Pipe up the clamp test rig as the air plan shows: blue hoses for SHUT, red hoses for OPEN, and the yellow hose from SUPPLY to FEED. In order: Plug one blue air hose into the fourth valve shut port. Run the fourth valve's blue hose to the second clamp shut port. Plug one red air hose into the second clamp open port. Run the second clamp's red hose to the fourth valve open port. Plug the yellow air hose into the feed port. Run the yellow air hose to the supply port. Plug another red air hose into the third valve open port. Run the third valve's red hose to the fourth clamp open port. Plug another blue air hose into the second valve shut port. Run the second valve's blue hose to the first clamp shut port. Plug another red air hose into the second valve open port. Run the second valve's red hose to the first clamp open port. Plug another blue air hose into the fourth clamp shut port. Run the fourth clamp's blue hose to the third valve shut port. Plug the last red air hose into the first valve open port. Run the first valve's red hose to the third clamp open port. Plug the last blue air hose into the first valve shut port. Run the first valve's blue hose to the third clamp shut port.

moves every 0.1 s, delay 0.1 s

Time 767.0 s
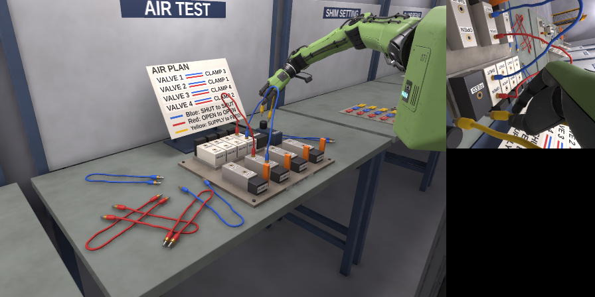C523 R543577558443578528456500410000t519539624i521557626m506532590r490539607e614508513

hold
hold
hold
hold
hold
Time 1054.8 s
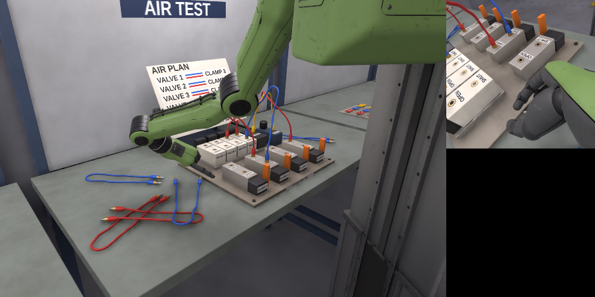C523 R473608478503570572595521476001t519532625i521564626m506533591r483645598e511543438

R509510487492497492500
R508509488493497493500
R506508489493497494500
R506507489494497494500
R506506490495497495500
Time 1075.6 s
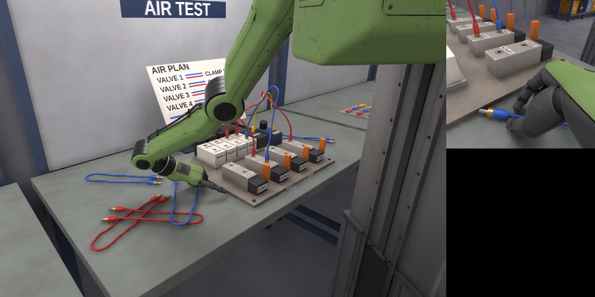C523 R481624466516584551598493481000t520534625i521562625m506533591r483645597e502544428

Rt499500498
R500501500t499501500
Rt500501502
R500500500500500500500
Rt500501502
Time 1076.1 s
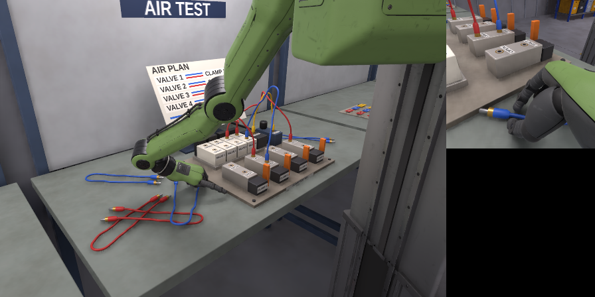C523 R480624466516585551598493481000t519534624i521562625m506533591r483645597e502544428

Rt500501501
Ri500492500
Rt500505499
Rt499508498i500491499
Rt499511496
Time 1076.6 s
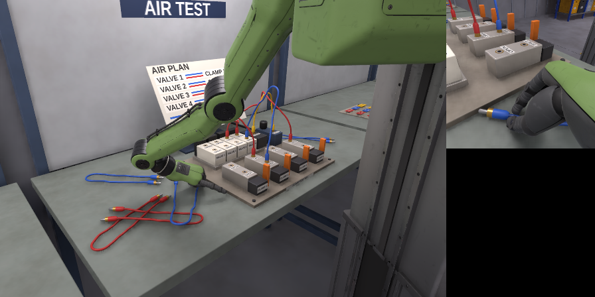C523 R480624466516585551598493481000t521537625i521555625m506533591r483645597e502544428

Rt497509496
Rt496507496
Rt498502499
Rt499499501
hold
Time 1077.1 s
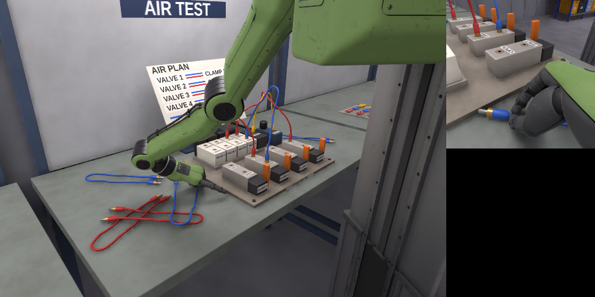C523 R481624467516585551598493481000t519539623i521555625m506533591r483645597e502544428

Rt500498501
hold
Rt500499500
Rt500501499
Rt500502498
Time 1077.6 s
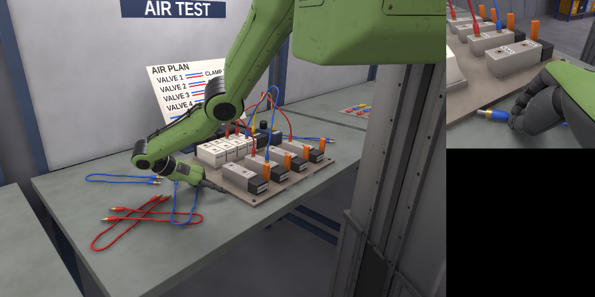C523 R481624466516585551598493481000t520538624i521554625m506533591r483645597e502544428

Rt500504498
Rt500501500
Rt500500501
hold
Rt500499501
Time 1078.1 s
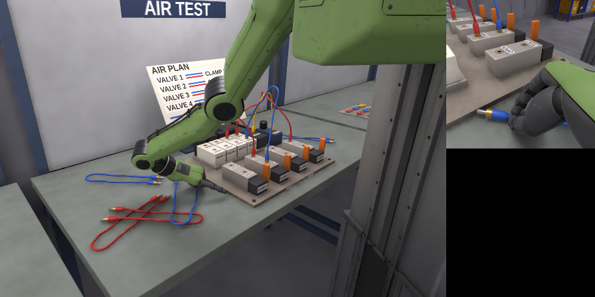C523 R481624466516585551598493481000t520538624i521553625m506533591r483645597e502544428

hold
Rt500493501i500508501
Rt500485500
Rt501487499i500508500
Rt500488498i500507500
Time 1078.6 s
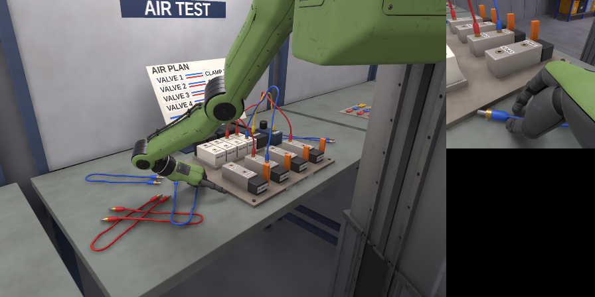C523 R481624466516585551598493481001t521531624i521560626m506533591r483645597e502544428

Rt499488498
Rt497491500
Rt496501501
Rt496513501
hold
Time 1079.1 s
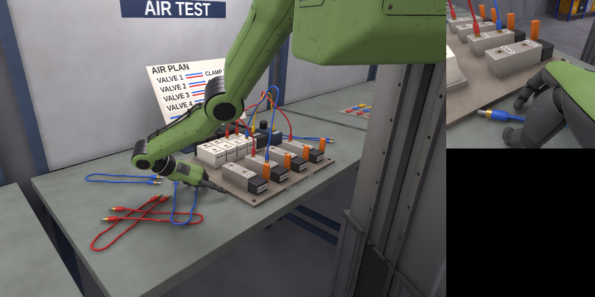C523 R480624467516585551598493481014t520520623i521565625m506533591r483645597e502544428

hold
Rt498504500
Rt500501500
Rt502500500
Rt504500500
Rt505500500
